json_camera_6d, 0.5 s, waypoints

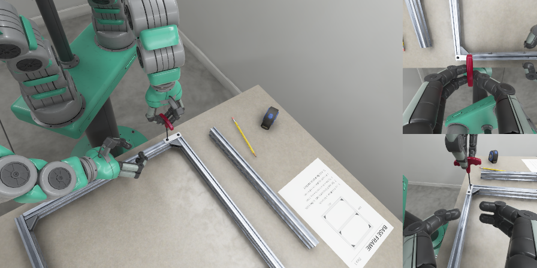R -178 47 748, 54 -21 82, 72 62 -31, 30, tips 0 -24 129, 12 23 131, -12 23 130. L -101 -43 769, -7 52 85, -85 41 -32, 4, tips 0 11 146, 12 -11 145, -12 -9 146. Camera 786, 11 -55 -83
{"right": {"position": [-0.178, 0.047, 0.748], "rotation": [0.436, -0.758, -0.486, 0.723, 0.616, -0.313], "gripper": 0.030, "thumb": [0.000, -0.024, 0.129], "index": [0.012, 0.023, 0.131], "middle": [-0.012, 0.023, 0.130]}, "left": {"position": [-0.101, -0.043, 0.769], "rotation": [0.518, 0.746, -0.419, -0.853, 0.411, -0.323], "gripper": 0.004, "thumb": [0.000, 0.011, 0.146], "index": [0.012, -0.011, 0.145], "middle": [-0.012, -0.009, 0.146]}}

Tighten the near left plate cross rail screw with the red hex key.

{"right": {"position": [-0.178, 0.047, 0.749], "rotation": [0.436, -0.758, -0.486, 0.723, 0.616, -0.313], "gripper": 0.030, "thumb": [0.000, -0.024, 0.129], "index": [0.012, 0.023, 0.131], "middle": [-0.012, 0.023, 0.130]}, "left": {"position": [-0.099, -0.044, 0.774], "rotation": [0.788, 0.571, -0.229, -0.603, 0.643, -0.473], "gripper": 0.000, "thumb": [0.000, -0.019, 0.128], "index": [0.012, 0.018, 0.128], "middle": [-0.012, 0.012, 0.136]}}
